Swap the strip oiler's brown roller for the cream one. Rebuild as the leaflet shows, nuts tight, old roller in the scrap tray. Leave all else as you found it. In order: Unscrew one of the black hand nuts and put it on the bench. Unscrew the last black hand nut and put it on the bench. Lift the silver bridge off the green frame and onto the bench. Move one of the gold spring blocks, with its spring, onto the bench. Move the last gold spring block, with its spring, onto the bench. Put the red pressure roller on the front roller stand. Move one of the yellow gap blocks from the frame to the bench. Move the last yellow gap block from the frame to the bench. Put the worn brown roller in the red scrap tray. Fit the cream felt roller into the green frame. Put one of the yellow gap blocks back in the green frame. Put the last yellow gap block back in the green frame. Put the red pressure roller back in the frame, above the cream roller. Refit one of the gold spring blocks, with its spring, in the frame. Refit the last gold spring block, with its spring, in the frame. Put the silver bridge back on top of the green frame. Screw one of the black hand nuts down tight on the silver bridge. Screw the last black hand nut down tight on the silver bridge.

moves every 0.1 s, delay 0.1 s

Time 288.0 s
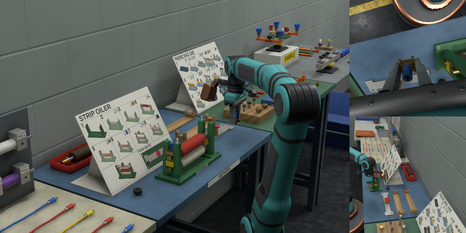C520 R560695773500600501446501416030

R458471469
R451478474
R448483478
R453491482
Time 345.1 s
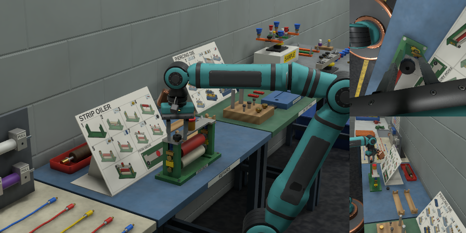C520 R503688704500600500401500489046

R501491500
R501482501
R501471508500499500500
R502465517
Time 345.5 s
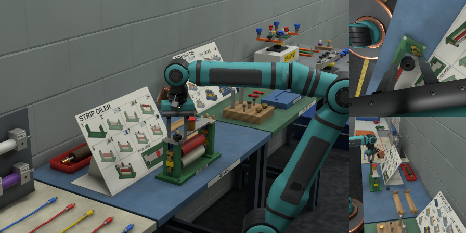C520 R503683704500600500401500489046

R504466533500498500500
R505470547500497500500
R506474556500497500500
R507478559501497500500
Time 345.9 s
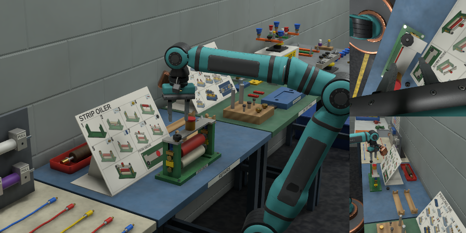C520 R505671719499600499401499486046

R507487561501496500500
R507498561501496499500
R506515558501496499500
R506530553501496499500
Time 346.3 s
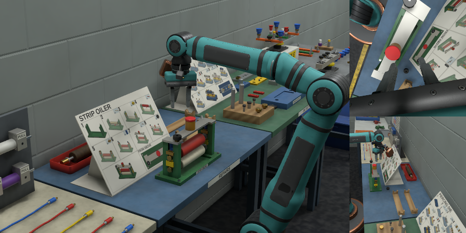C520 R506670741500600499402499481046

R506543546501496500500
R506549541502496500500
R505552537502497500500
R505553536501497500500
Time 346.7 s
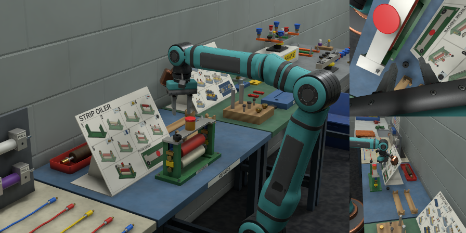C520 R508686756500600499403500476046

R504553535501497500500
R504554535501496500500
R504552535501496500500
R504549533501497500500
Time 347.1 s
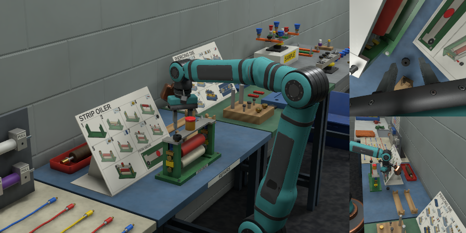C520 R509705769500600499404500472046

R504539526501498500500
R503528517
R502514509501499500500
R501506503
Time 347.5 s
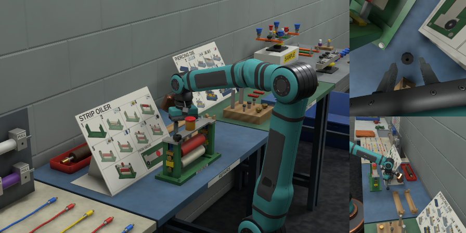C520 R510717777500600500405500470046

hold
hold
hold
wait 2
R501503499
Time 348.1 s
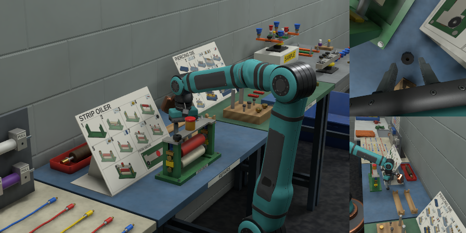C520 R510717777500600500405500470046

R501508499
R501516500
R500520500
R501520499
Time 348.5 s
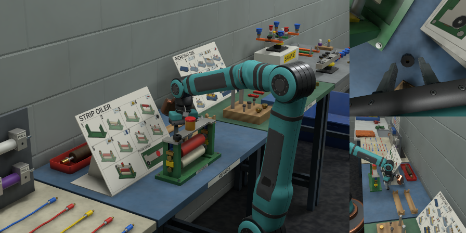C520 R510722777500600500405500470046

R501515499
R501508499
hold
hold
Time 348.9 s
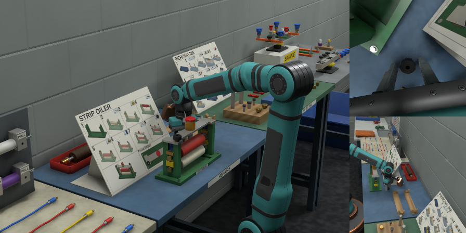C520 R510727777500600500405500470046

hold
R500499499500500500460
R500499499500500500460
R501499500500500500462
R501499500
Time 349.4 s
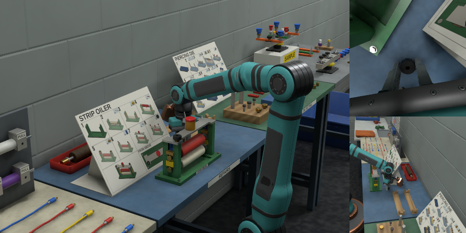C520 R510727777500600500405500470031

hold
hold
R501491499
R501481499500499500500
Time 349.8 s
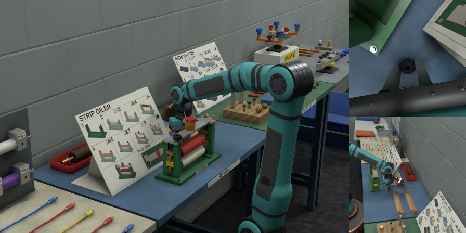C520 R510726777500600500405500470030

R502464498500494500500
R504451496500488500500
R506440495500482500500
R507437494500478500500
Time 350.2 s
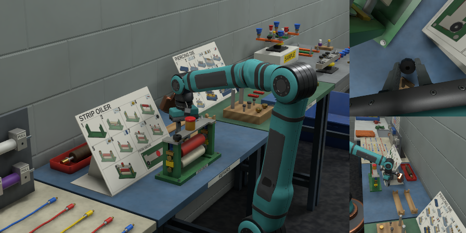C520 R511711776500600500409500458030

R507437493500474500500
R508440492500471500500
R510450492500468500500
R510462492499466500500
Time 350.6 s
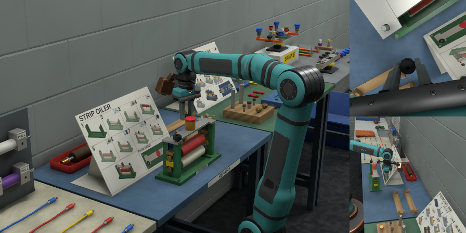C520 R514689774500600501430500429030

R510473491499465500500
R510481491499464500500
R511485491500464500500
R511488491500464500500
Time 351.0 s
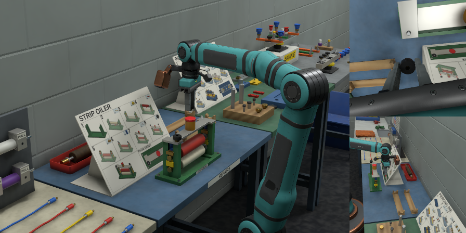C520 R517681771500600500468500405030

R511490491500464500500
R511493491500464500500
R510495491500464500500
R510495491500464500500
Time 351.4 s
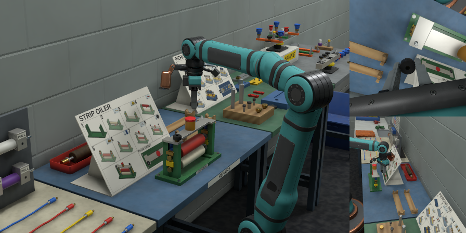C520 R521679768500600500514500401030

R510496491500464500500
R511497492500465500500
R511499492500465499500
R511500491500465499500
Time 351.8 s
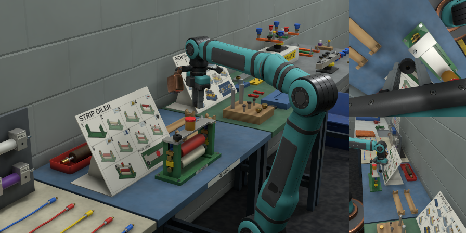C520 R524678765500600500556500417030

R510504491500467500500
R509508492500471500500
R506513495500480500500
R504515497500488500500
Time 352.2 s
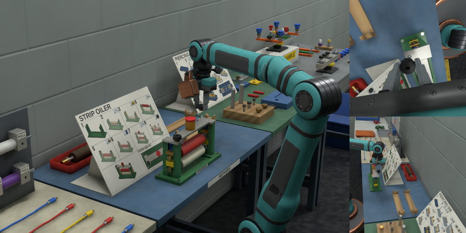C520 R527681762500600500582500443030

R502511499
R502505500500498500500
hold
hold
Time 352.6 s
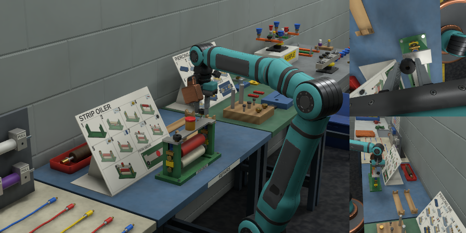C520 R528684762500600500585500447030

hold
R500501499
R500504499
R500506499
R501507499
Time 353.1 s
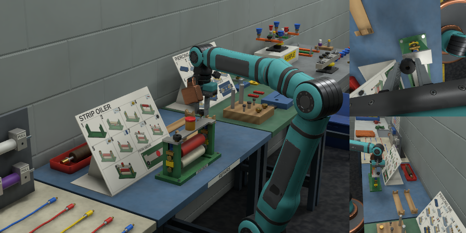C520 R527685762500600500585500447030

hold
hold
hold
R501500500500523500500
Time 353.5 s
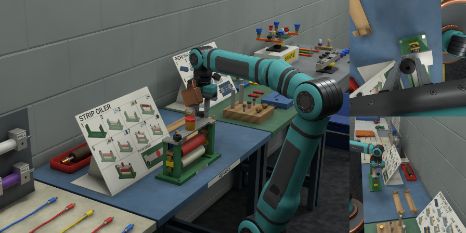C520 R528687762500600500585500447030

R501500500500545500500
R501500500500560500500
R501500500500563500500
R501500499500564500500
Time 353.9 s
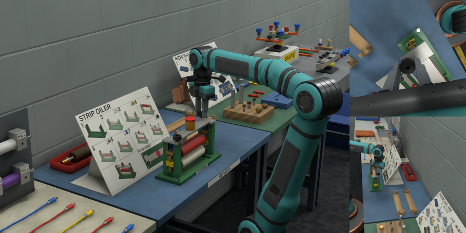C520 R527687762500600500536500407030

R501500499500564500500
R501500499500564500500
R501500499500563500500
R501500499500563500500
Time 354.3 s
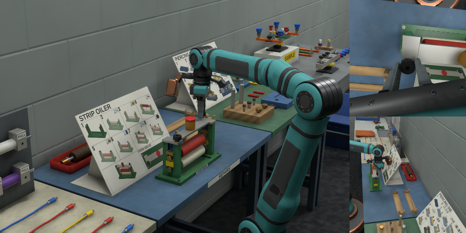C520 R527687762500600500457500410030

R501500499500563500500
R501500498500564500500
R501500498500564500500
R501500498500564500500
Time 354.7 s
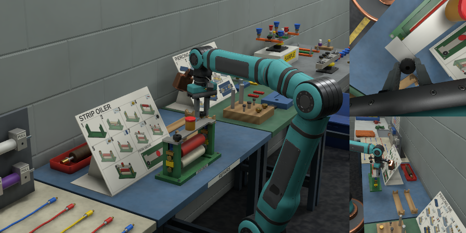C520 R528687762500600500405500468030

R501500498500564500500
R501500498500564500500
R500500498500563500500
R500500498500563500500
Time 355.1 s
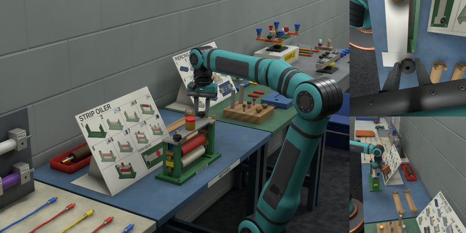C520 R528687762500600500412500547030

R500500498500563500500
R500500498500564500500
R500500498500564500500
R500500499500564501500
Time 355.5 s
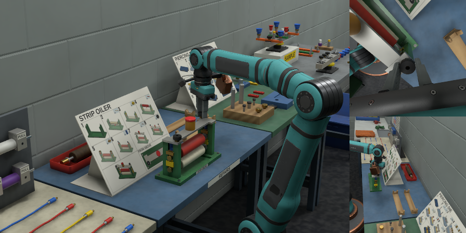C520 R528687762500600500473500596030

R499500499500564501500
R499500499500564500500
R499500499500560500500
R499500499500541500500
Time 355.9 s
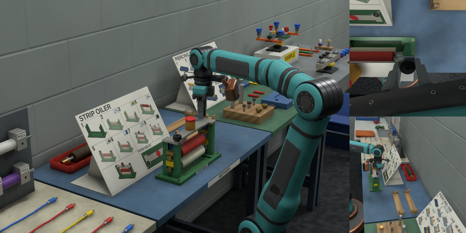C520 R528687762500600500550500587030

R500500499500520501510
hold
hold
R500499500500499500500
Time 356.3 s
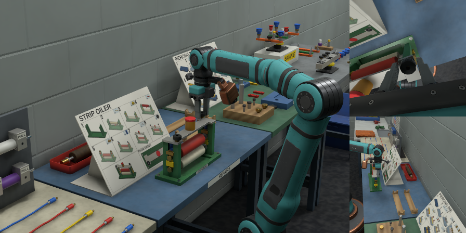C520 R528687762500600500565500576040

hold
hold
hold
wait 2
R501499500500477500500
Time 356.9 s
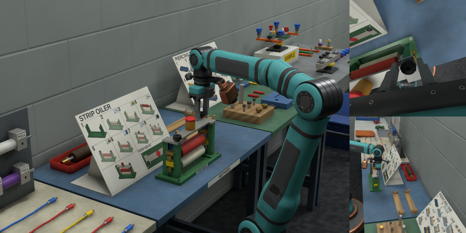C520 R527687762500600500563500578040

R501499500500454500500
R501499500500438500500
R501499499500435500500
R501499499501434500500
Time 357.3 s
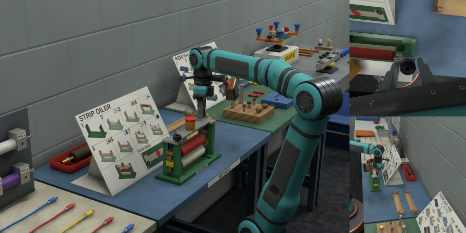C520 R528687762500600500504500600040

R501499499501434500500
R501499500501434500500
R501499500500435500500
R501499500500435500500
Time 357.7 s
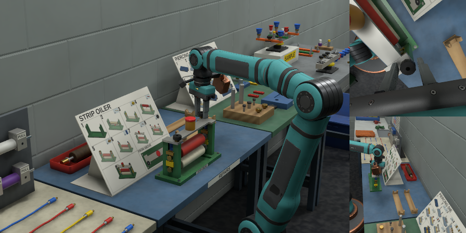C520 R527687762500600500428500570040

R501499500500435500500
R501499500500434501500
R501499500500434501500
R502499499500435501500
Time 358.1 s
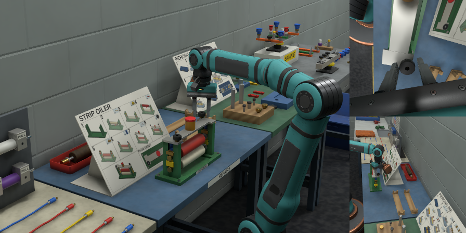C520 R527687762500600500400500494040

R502499499500435500500
R501499499500435500500
R501499500500434500500
R501499500500434501500
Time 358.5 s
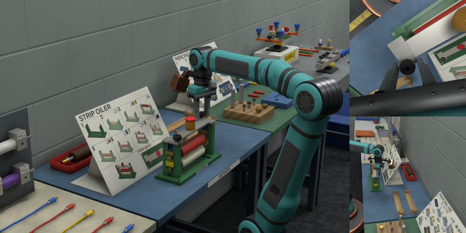C520 R528687762501600500437500422040

R501499500500434501500
R501499500500435500500
R501499500500435500500
R501499500500435500500
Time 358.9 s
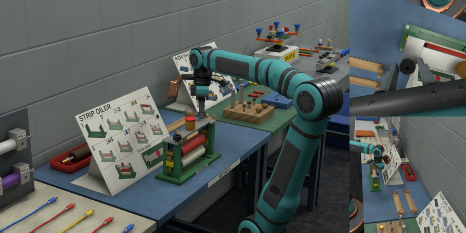C520 R528687762500600501515501401040

R501499500500434500500
R501499500500434500500
R501499500500435499500
R501499500500435499500
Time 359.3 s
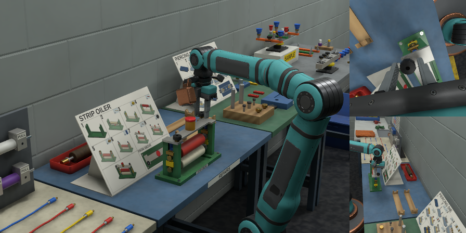C520 R528687762500600501583501445040

R501499499500435499500
R501499499499434500500
R501499499499438500500
R501499500500458500500
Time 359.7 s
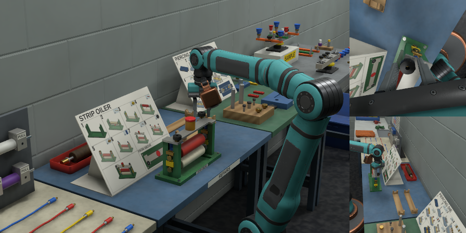C520 R528687762499600500597501524040

R501499500501480500500
hold
R501499500500499499460
hold
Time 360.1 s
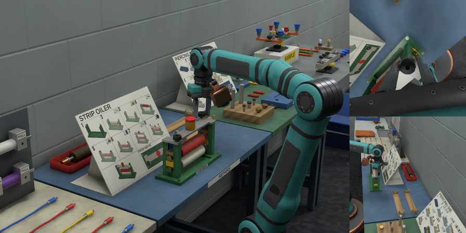C520 R528687762500600500591500541037

hold
R501499500
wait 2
R501499500500523500500
R501499500500547500500
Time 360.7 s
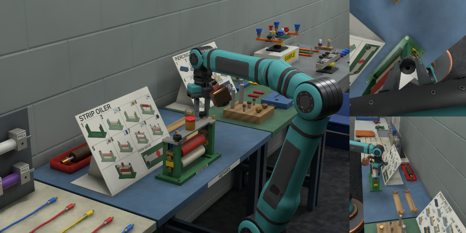C520 R528687762500600500594500534031

R501499500500562500500
R501499500500565500500
R501499500500565500500
R501499500500566500500
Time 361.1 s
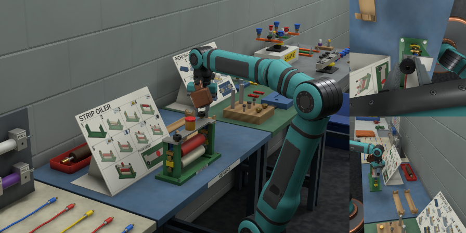C520 R528687762500600500590500456031

R501499500500566500500
R501499500500566500500
R501499500500566500500
R501499500500565500500
